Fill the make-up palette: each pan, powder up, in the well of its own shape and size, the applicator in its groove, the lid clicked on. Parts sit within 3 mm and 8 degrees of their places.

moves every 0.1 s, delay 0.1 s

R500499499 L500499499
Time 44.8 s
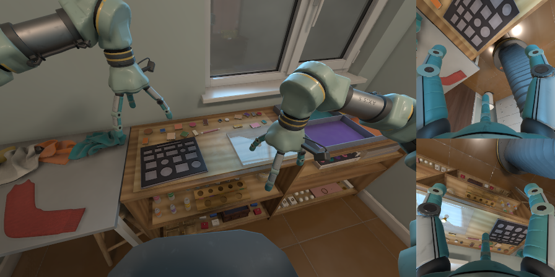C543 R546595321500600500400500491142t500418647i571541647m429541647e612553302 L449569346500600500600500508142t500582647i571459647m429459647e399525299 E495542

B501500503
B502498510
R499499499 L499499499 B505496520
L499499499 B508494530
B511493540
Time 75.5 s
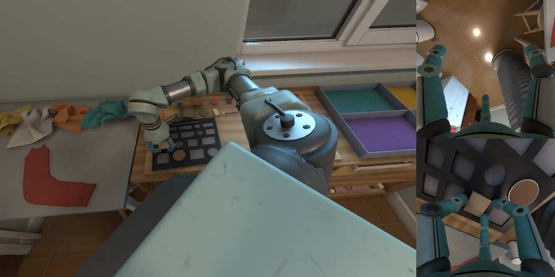C555 R458645334501600502516502401040t500455646i518509647m483509647e521583362 L345569190501600500487500599142t500582647i571459647m429459647e391533142 E447555

R500486505500506501500i507507497m495511497
R499483510500514501500i503504500m497503500
R497484520500525500500i499500501m499496501
R494487531500535500500i498498502m500494502
R492490542500542500500m501495501
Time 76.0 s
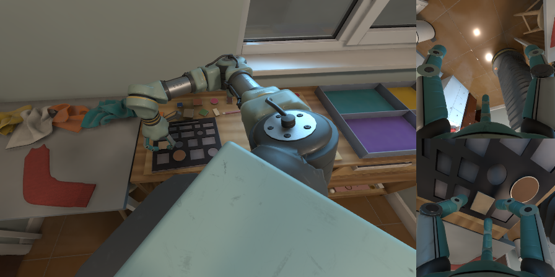C555 R457641336500600502503502400052t500455646i524515645m477518645e522581362 L345569189501600500487500599142t500582647i571459647m429459647e392533141 E447555

R490493550500545501500m501497501
R490496554500546501500
R489498556500546501500
R490500556500546501500
R489502555500546501500i500499501
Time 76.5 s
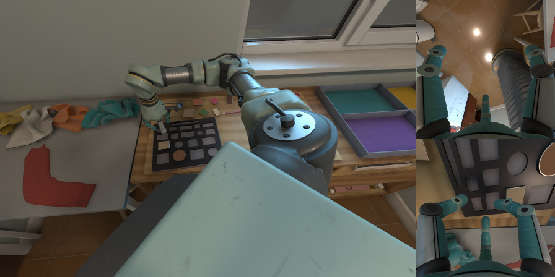C555 R453639355501600501446501416048t500455646i522513646m478513647e523581362 L345569189501600500487500599142t500582647i571459647m429459647e392533141 E447555

R490504552500546501500
R491505548500546500500e482501497
R493506540501545500500e481498498
R494507532501542500500
R496507521501534501500
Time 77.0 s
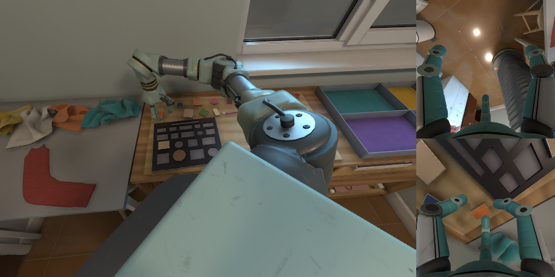C555 R448641377501600500404501471047t500455646i522512647m479513647e516581361 L345569189501600500487500599142t500582647i571459647m429459647e392533141 E447555

R498506513501525501500e491500498
R500504506501515501500e495498500
hold
hold
hold
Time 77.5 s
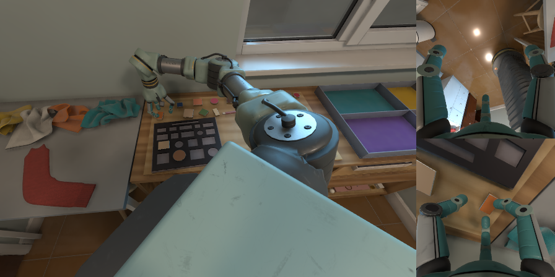C555 R447643382500600500400500500047t500455646i522512647m479513647e515581361 L345569189501600500487500599142t500582647i571459647m429459647e392533141 E447555

hold
R502500499500500500500t500506500i512507500m488507500
R503501498m487507500
R503504498
R502506498499501500500
R502508499
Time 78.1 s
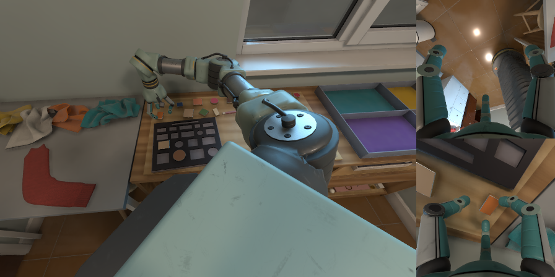C555 R448644381500600500400500500061t500460646i533519647m467519647e515582361 L345569189501600500487500599142t500582647i571459647m429459647e392532141 E447555

R501509499
R501509499
R501507499
hold
hold
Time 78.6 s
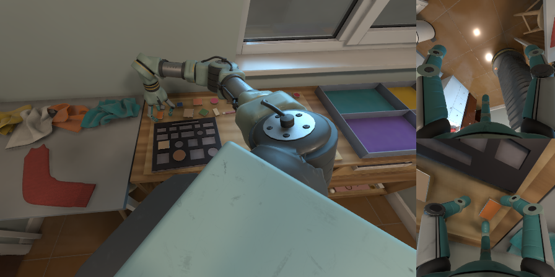C555 R448647381501600499400501501062t500461646i534519647m466520647e515584360 L345569189501600500487500599142t500582647i571459647m429459647e392532141 E447555

hold
hold
Rt500516501i494497500m507496500
Rt500512504
Rt500513503
Rt500517499
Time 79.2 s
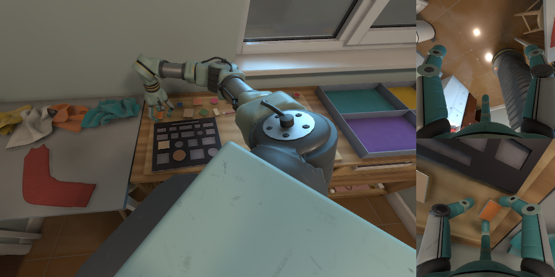C555 R448648381500600500400500501048t500472649i530517647m470517647e515584360 L345569189501600500487500599142t500582647i571459647m429459647e392532141 E447555

Rt500517497i495498499m504498499
Ri493497498m506498499
Ri492497497m507498498
Rt500505498i491496496m509498497
Rt500507497i490496496m510498497
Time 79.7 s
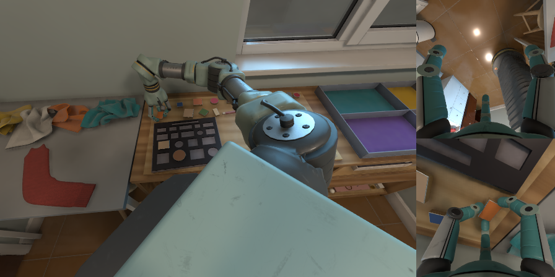C555 R448648381500600500400500501037t500488648i529516647m471516647e515584360 L345569189501600500487500599142t500582647i571459647m429459647e392532141 E447555

Rt500509497i489496497m511498497
R501499500
hold
hold
hold
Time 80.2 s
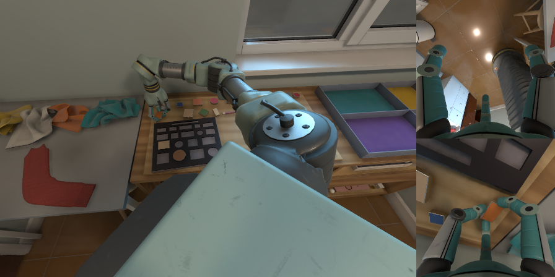C555 R448648381501600500400501501032t500493646i529516646m471518647e515584360 L345569189501600500487500599142t500582647i571459647m429459647e392532141 E447555

R501496499
R501492499500498501500
R502485496501491501500
R503480493501481501500
R504476485500468500500
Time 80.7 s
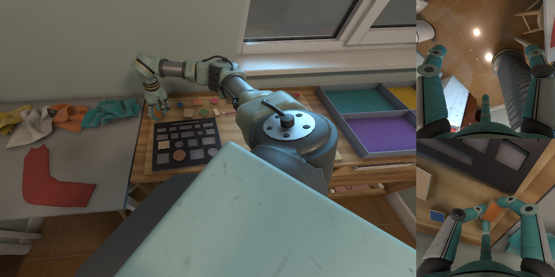C555 R448644380500600500400500493032t500494646i529516646m471518647e516582361 L345569189501600500487500599142t500582647i571459647m429459647e392532141 E447555

R506475477500457500500
R507478467500450500500
R508483461500448500500
R509490457499447500500
R509496456499447500500
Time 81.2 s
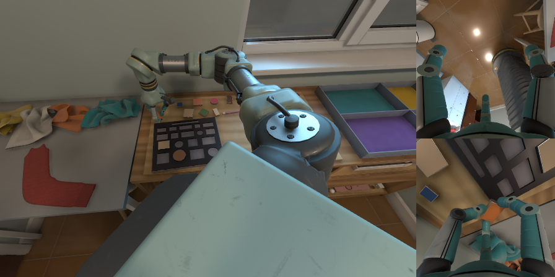C555 R450637368500600501425500434032t500494646i529516646m471518647e521576363 L345569189501600500487500599142t500582647i571459647m429459647e392532141 E447555

R509503458499447500500
R508508462500447500500
R507512471500449500500
R505513479499452500500
R503512487499461500500
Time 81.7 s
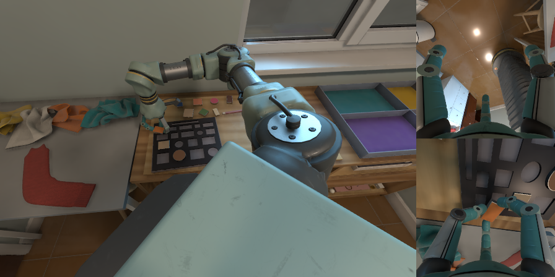C555 R452640354500600500488500401032t500494646i529516646m471518647e523575364 L345569189501600500487500599142t500582647i571459647m429459647e392532141 E447555

R502509494499471500500
R501505497500483500500
hold
hold
hold
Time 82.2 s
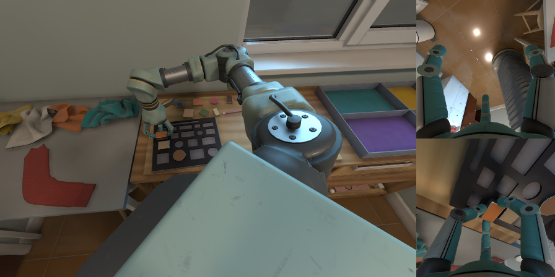C555 R453643352500600499514499401032t500494646i529516646m471518647e522575364 L345569189501600500487500599142t500582647i571459647m429459647e392532141 E447555

hold
R501500501498501500500
R501501501497501500500
R502502501
R502503501
R502503501
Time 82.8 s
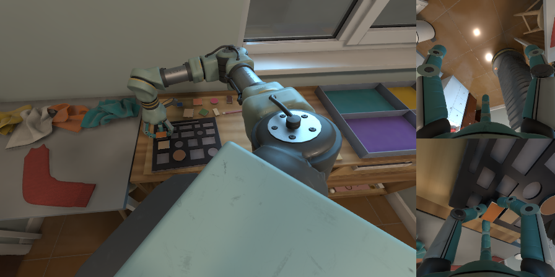C555 R453644352500600497513497401032t500494646i529516646m471518647e522575364 L345569189501600500487500599142t500582647i571459647m429459647e392532141 E447555

R501504500
R501503500
R501503499
hold
hold
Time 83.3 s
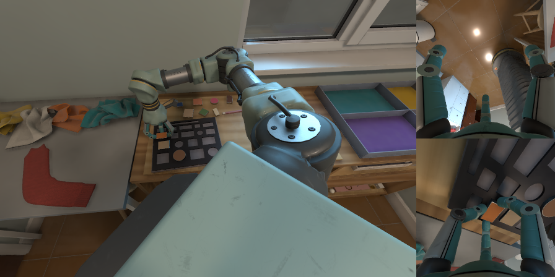C555 R453645353500600497513497401032t500494646i529516646m471518647e522576364 L345569189501600500487500599142t500582647i571459647m429459647e392532141 E447555

Rt500495501i499501501m501498500
Rt500492501i498501501m502497500
Rt500489502i497501501m503495500
Rt500490502i495502500m505496499
Rt500485500i503505500m500499500
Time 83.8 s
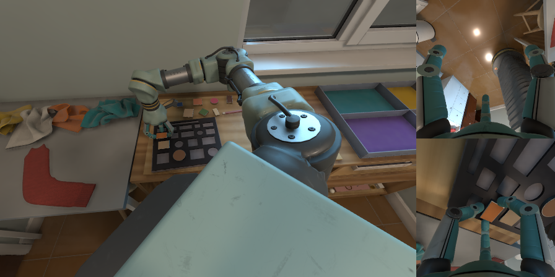C555 R453645353500600497513497401039t500484647i529516647m470515647e522576364 L345569189501600500487500599142t500582647i571459647m429459647e391532141 E447555

Rt500496499i506506500m498502500
Rt500503498i509508499m497504499
Rt500507499i509506499m495506499
Ri508503499m495506499
Rt500503500i503498500m496505500
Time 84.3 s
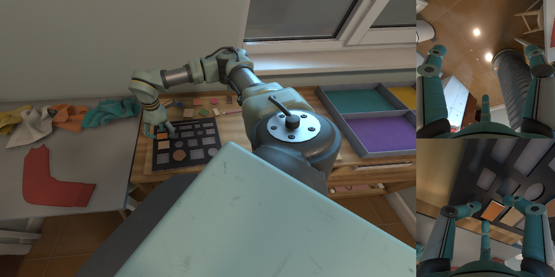C555 R453645352500600497513497401050t500483646i538523646m467520646e522576364 L345569189501600500487500599142t500582647i571459647m429459647e392532141 E447555

Ri497494501m498502501
Ri494495501m501498503
Ri491496501m504494503
Ri485495499m506492503
Ri482495498m508489501
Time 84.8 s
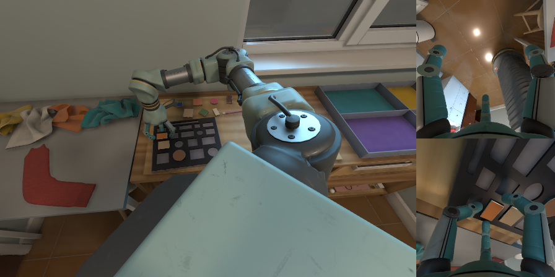C555 R452645352500600497513497401044t500485646i532517647m467519649e522576364 L345569189500600500487500599142t500582647i571459647m429459647e391532141 E447555

Ri496499499m509489498
Ri504501500m508491496
Ri509503500m502498496
R502501501i511504500m497506497
R502496501i510505500m495511497
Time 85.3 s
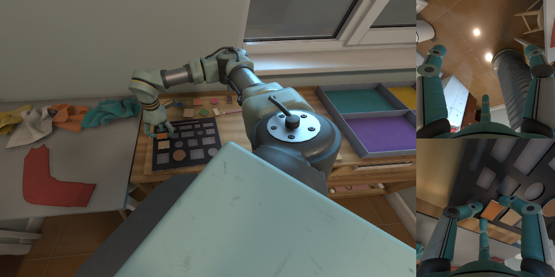C555 R452645353500600497513497401039t500485646i533517646m472512646e522576364 L345569189501600500487500599142t500582647i571459647m429459647e391532141 E447555

R502490501m494514498
R503485506501498500500i502502501m496505501
R505483513501495500500i495499500m498499502
R510484526501490500500i493498500m500496502
R514486538501486500500
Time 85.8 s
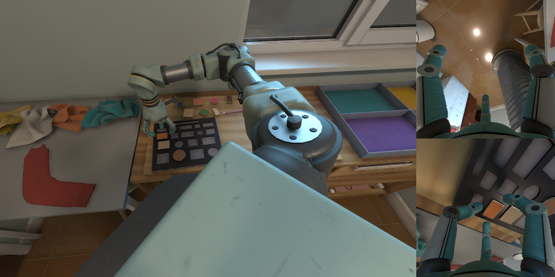C555 R454641356501600498518498402048t500485646i536520647m467520646e524573364 L345569189501600500487500599142t500582647i571459647m429459647e392532141 E447555

R518490550501483500500t500500501i496499500
R521493559501482501500i498499500
R523497564501482501500
R523500566501482501500
R522503563501482500500
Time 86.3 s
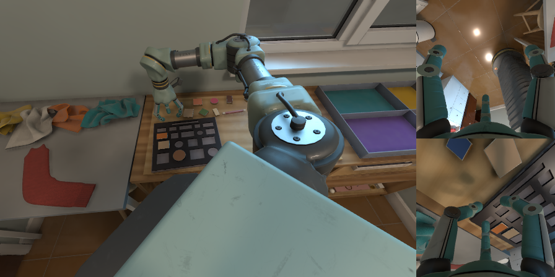C555 R461638379500600499541499409045t500485647i533519647m467519646e530568366 L345569189501600500487500599142t500582647i571459647m429459647e392532141 E447555

R521505558501482500500
R517506549502483500500
R514507539502484501500
R510508526502487501500
R507507515501490500500
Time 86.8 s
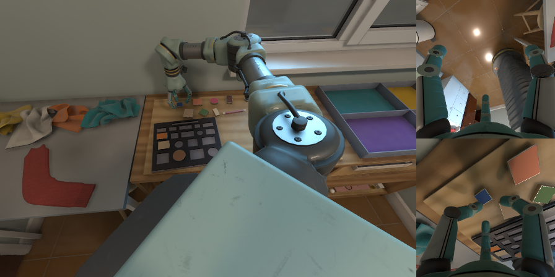C555 R468641398500600500560500420045t500485647i533519647m467519646e529568366 L345569189501600500487500599142t500582647i571459647m429459647e391532141 E447555

R504505507
R502502503500497500500
hold
hold
hold
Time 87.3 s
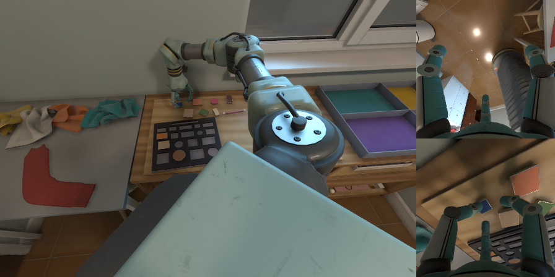C555 R469643400500600500565500424045t500485647i533519647m467519646e529568365 L345569189501600500487500599142t500582647i571459647m429459647e392532141 E447555

R501499499t500487500i493496500m507496501
R500501498t500485500
R500504498m506497500
R500506498
R500508498
R501509498
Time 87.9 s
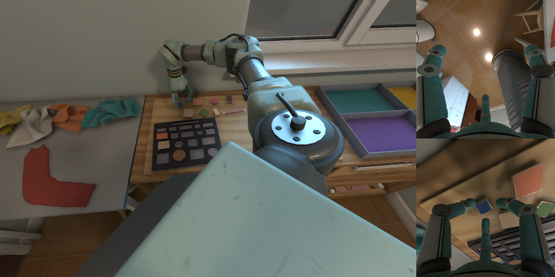C555 R468645400500600500565500424044t500470647i526515647m474515647e528569365 L345569189501600500487500599142t500582647i571459647m429459647e391532141 E447555

R501509499
R501507499
hold
hold
hold
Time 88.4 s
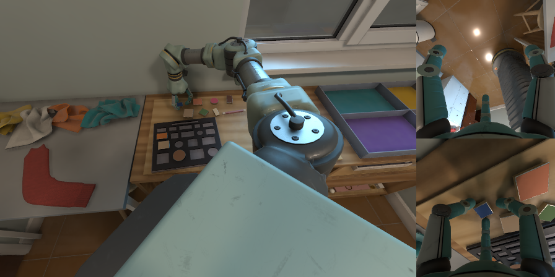C555 R468648399500600500564500424044t500470647i526515647m474515647e528571365 L345569189501600500487500599142t500582647i571459647m429459647e391532141 E447555

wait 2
Rt500507500i491495500m506496500
R501499500i490495501
Ri490494501
Rt500503499i491495499m503498500
Rt500504499m505497499
Rt500506498i495497499m506495499
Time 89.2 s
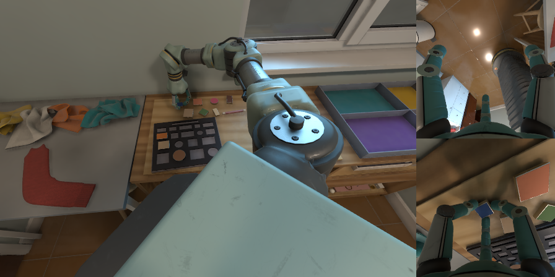C555 R468648399500600500565500424029t500476647i515509648m478513647e528571365 L345569189501600500487500599142t500582647i571459647m429459647e391532141 E447555

Rt500507497i493496497m508494497
R501499499t500507497i491495496m509493496
Rt500507497i489494495m510492495
Rt500508497i487493494m511491494
hold
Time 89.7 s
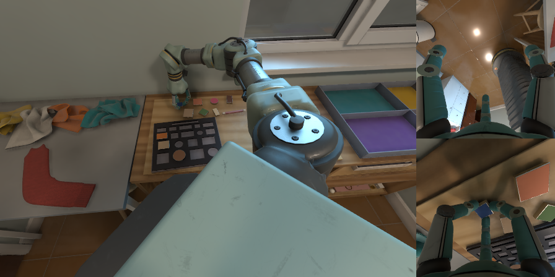C555 R468648399500600500565500424025t500477647i512507647m479512647e528571365 L345569189501600500487500599142t500582647i571459647m429459647e391532141 E447555

hold
R501493498
R501487495
R501479486
R501474475
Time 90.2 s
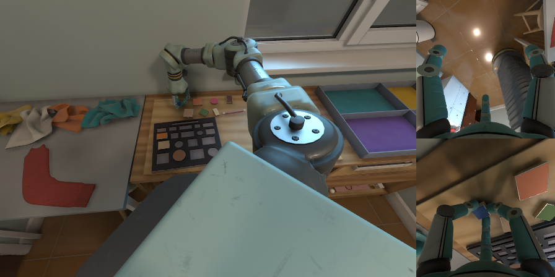C555 R468646399500600500564500424022t500477647i509505646m480512647e529569365 L345569189501600500487500599142t500582647i571459647m429459647e391532141 E447555

R500473457500501500500
R500476441
R500482428
R500489422500501500500
R501497423
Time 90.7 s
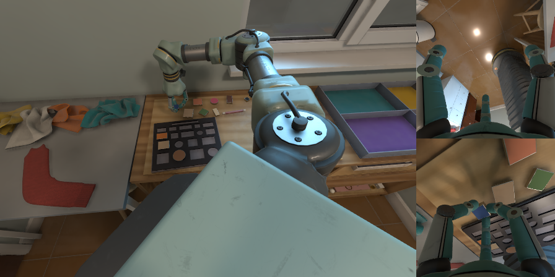C555 R468637379500600501564501423022t500477647i508505646m480512647e537566366 L345569189501600500487500599142t500582647i571459647m429459647e391532141 E447555

R501504428499502500500
R501509440
R500513453
R501513469499501500500
R500512482
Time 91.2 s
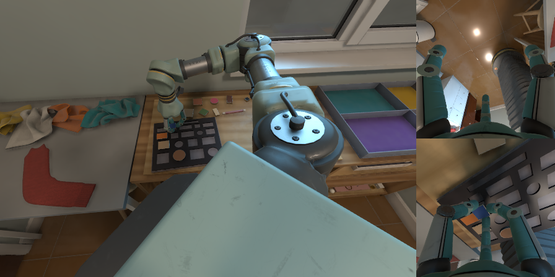C555 R467640354500600501562501422022t500477647i508505646m480512647e536570365 L345569189501600500487500599142t500582647i571459647m429459647e391532141 E447555

R501508492
hold
hold
hold
hold
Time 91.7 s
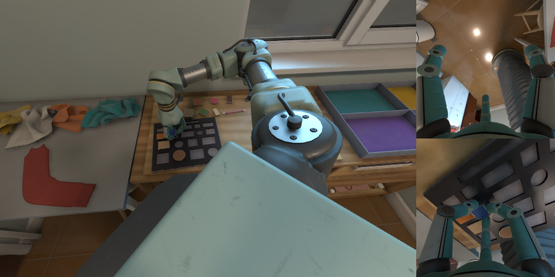C555 R467643351500600500562500421022t500477647i508505646m480512647e536571365 L345569189501600500487500599142t500582647i571459647m429459647e391532141 E447555

R504500501499500502500
R507501501499500503500
R507502501499500503500
R505503500
R502504500
R501504500
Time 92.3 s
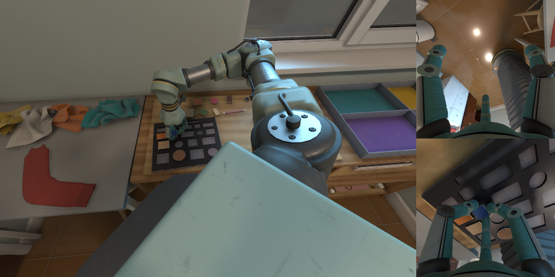C555 R469644351497600499562501422022t500477647i508505646m480512647e539572365 L345569189500600500487500599142t500582647i571459647m429459647e391532141 E447555

R501504500
R501503500
hold
R501501500500500501500t500501500i505503502m500499500
Ri508505502m500498500
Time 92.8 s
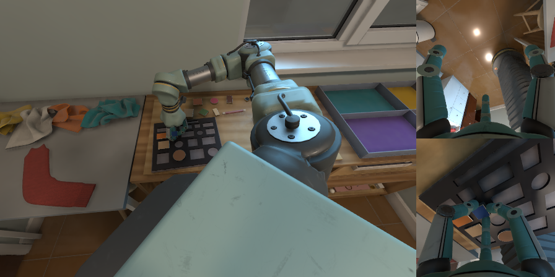C555 R469645351497600499562501421022t500477647i508505646m480512647e539572365 L345569189501600500487500599142t500582647i571459647m429459647e391532141 E447555

Rt500502500i510506503m500497500
Rt500503499i510506502m501494499
Rt500504499i509505503m501493499
Rt500493499i512507501m495499499
Rt500488499i512507501m493501499
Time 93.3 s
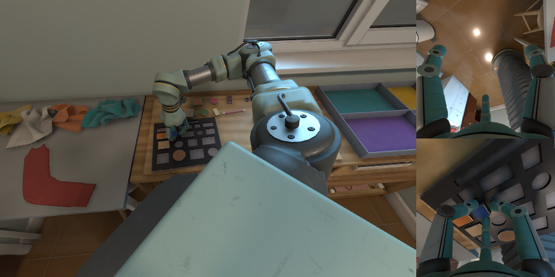C555 R469645351496600499562502421028t500476647i515509646m479513647e539572365 L345569189501600500487500599142t500582647i571459647m429459647e391532141 E447555

Rt500485498m491504499
Rt500494500i506504502m496505500
Rt500503501i495497500m499507502
Rt500507501i492495499m502507503
Rt500506501i492495499m507506503
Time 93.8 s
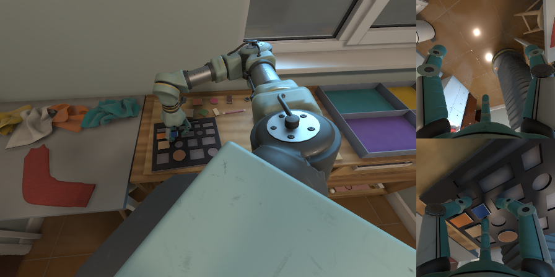C555 R469645351496600499562501421045t500466647i523513647m474515646e539573365 L345569189501600500487500599142t500582647i571459647m429459647e391532141 E447555

R502500499i495497499m510505502
Ri496498499m510505501
Ri493496498m510504500
Ri490495497m505501499
Ri488494496m497498499
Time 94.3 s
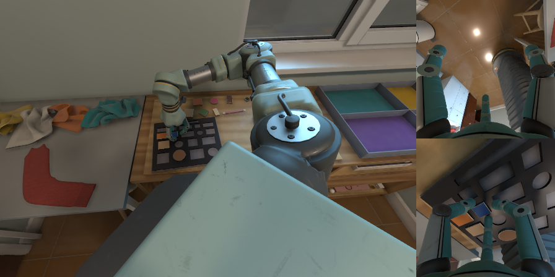C555 R469645351496600499562501421034t500470647i518510647m483518648e539572365 L345569189501600500487500599142t500582647i571459647m429459647e391532141 E447555

Ri486494495m490496498
Ri486495494m485494498
R499500500i487495493m486496498
R499496499
R499491500500499499500
